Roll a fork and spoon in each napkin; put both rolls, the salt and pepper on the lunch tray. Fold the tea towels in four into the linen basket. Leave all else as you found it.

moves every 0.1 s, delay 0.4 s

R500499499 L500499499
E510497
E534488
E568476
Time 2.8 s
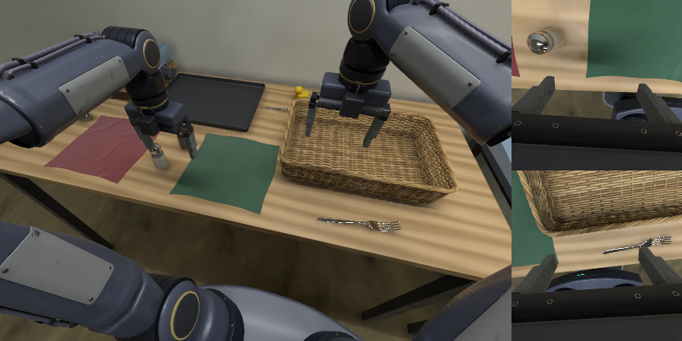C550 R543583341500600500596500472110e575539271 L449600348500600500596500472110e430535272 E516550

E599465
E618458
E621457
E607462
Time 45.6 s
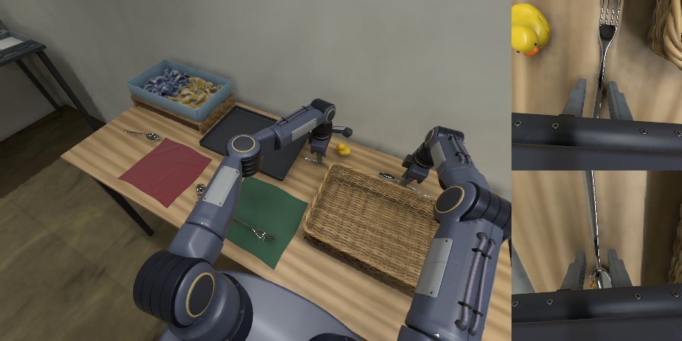C552 R637673372505599509449510415028e599594298 L566673398522597497455507411028e492615351 E525552

R499510498 L498510497
R499508498500500500486 L499508497500500500487
R499505498 L499505498
hold
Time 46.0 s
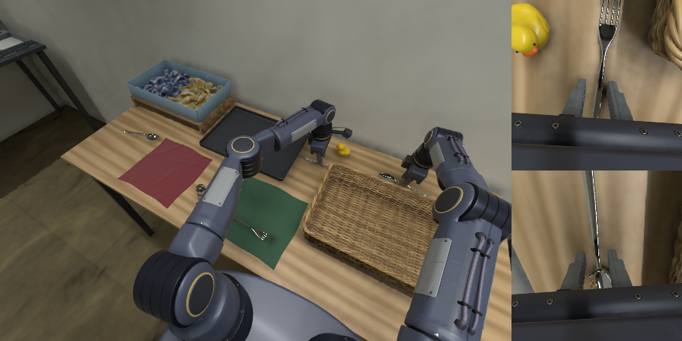C552 R637675372505599509449510415028e599595298 L566675398522597497455507411028e491616351 E525552

L499500499
hold
R499499499500500500485 L499499499500500500485
hold
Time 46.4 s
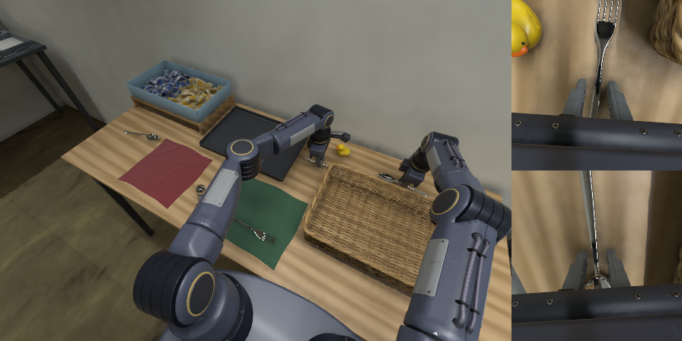C552 R637679371505599509449510415014e599598299 L565679398522597496455507411024e491619351 E525552

L499499498
hold
hold
hold
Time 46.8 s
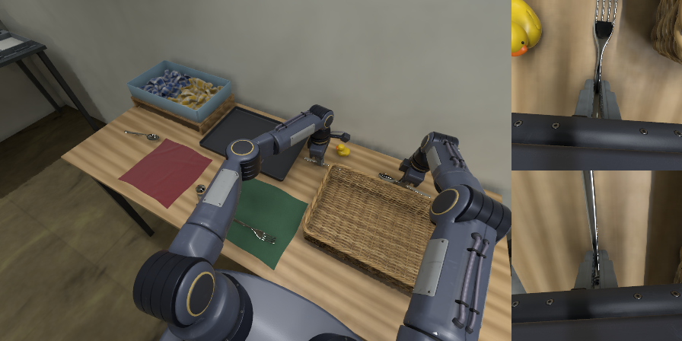C552 R637679372505599509449510415005e599598299 L565679398522597496455507411008e491619351 E525552

hold
hold
R498500498 L499499499
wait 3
R499486499 L498485501
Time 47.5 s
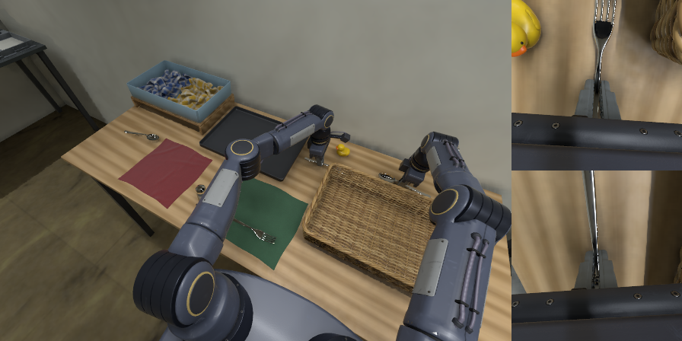C552 R637679372505599509449510415005e599598299 L565679397522597496455507411008e491619351 E525552

R498473498 L497471503
R498464498 L496464503
R498466496500499500500 L494467503
R495467493500495500500 L487468502
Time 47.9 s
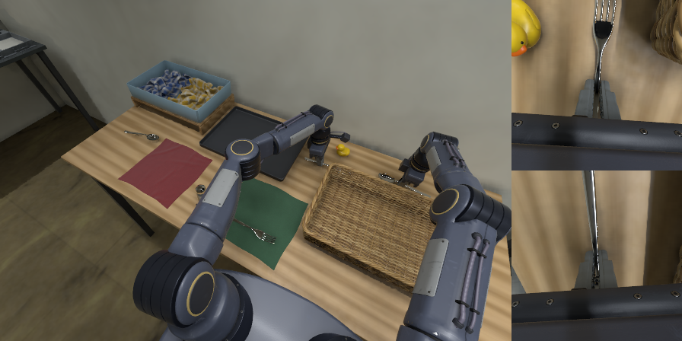C552 R636677371505600508449510415005e599597298 L565677398522597496455507411008e490618351 E525552

R490471490500491500500 L480471500
R488471488500490500500 L475472499e476490506
R489472487500490500500 L476472498e478491504
R489472487500489500500 L476473498e479489503
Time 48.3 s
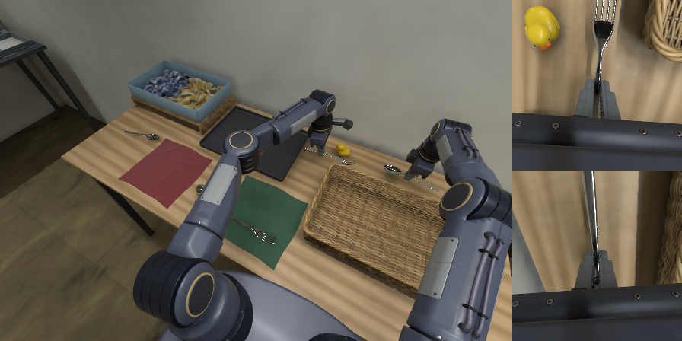C552 R635663370505599509451510413005e598587296 L563663399522597496455507411008e489610352 E525552

R488474487500488500500 L477474497e480488502
R488482488500486500500 L477482496e479493502
R488492489500483500500 L478492495
R488497490500482500500 L478497495
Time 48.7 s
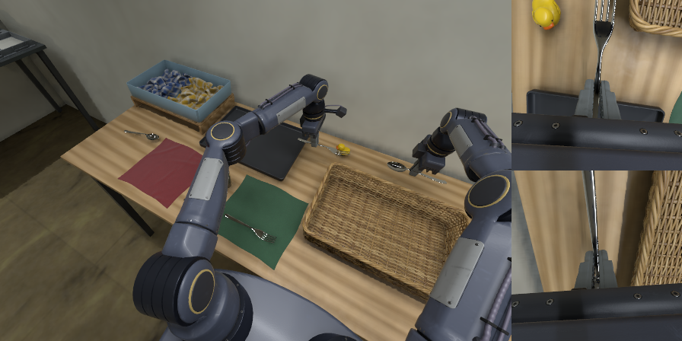C552 R632652366504599510464511407005e598576291 L554652399522597497455507411008e480605354 E525552

R488497490500482500500 L479497495
R488497488500481500500 L478497494500499500500
R488497488500481500500 L478497494
R489497489500482500500 L479497494
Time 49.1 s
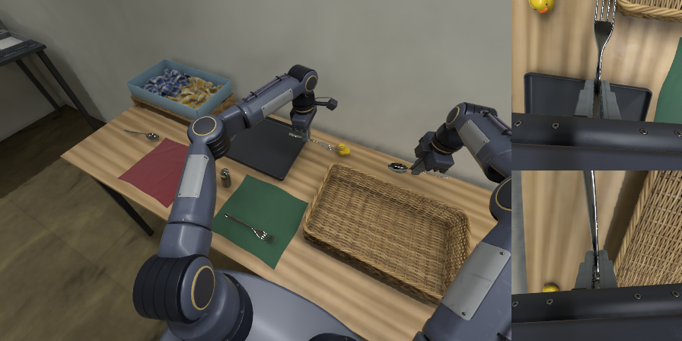C552 R626646361502599511489511401005e598566284 L543645398522597497455507411008e467601355 E525552

R488497490499482501500 L479497494
R488497489499481501500 L479497494
R488496489500481500500 L479497494e481502498
R488496489500482500500 L479496494e481503497
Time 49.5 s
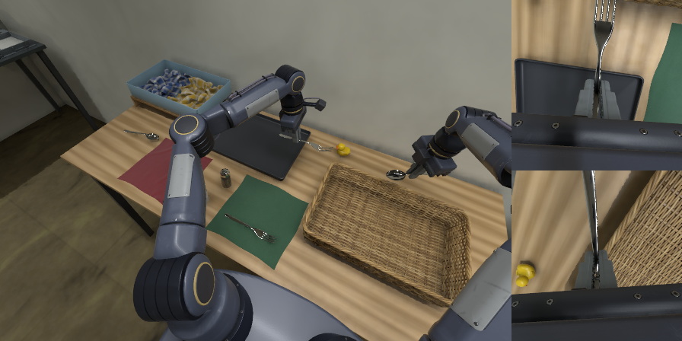C552 R621645357499599511516511402005e598561279 L534644396522597497456507411008e457600355 E525552

R488497489500482500500 L479497494
R489497488500482500500 L479497494
R489496488500482500500 L479497494
R489497489500481500500 L479497494500499500500
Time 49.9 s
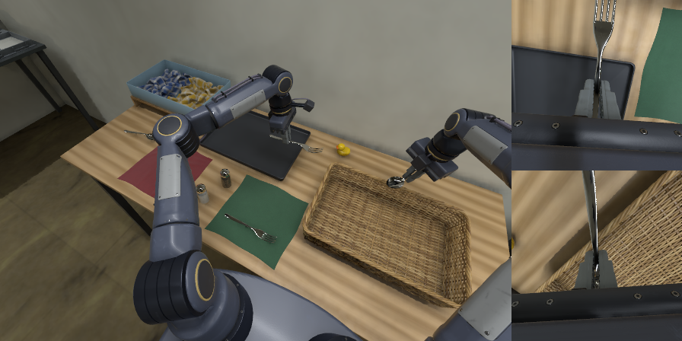C552 R617644353496599510540510409005e599559276 L526644394522597497456507411008e450600354 E525552

R488498489500481500500e506499493 L479497494
R488497489500481501500e506499493 L479496495
R489497489500482501500 L479496494
R489497490500482500500 L479497494e484502494
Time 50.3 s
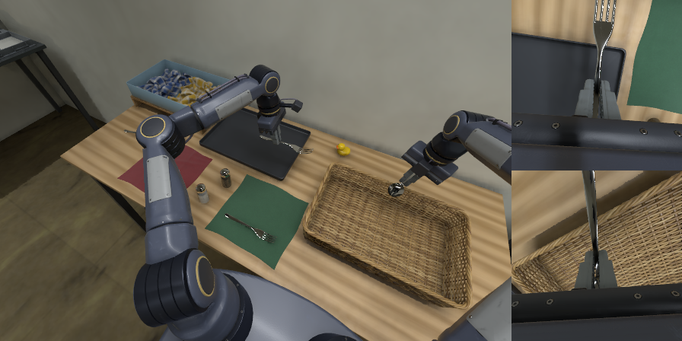C552 R612642349494599508563510423005e600556272 L518642392522597497456507411008e441599352 E525552

R488497489500481500500 L479497494
R488498490500482500500 L481498495
R488499492500483500500 L483498496
R487500493500482500500 L484499496
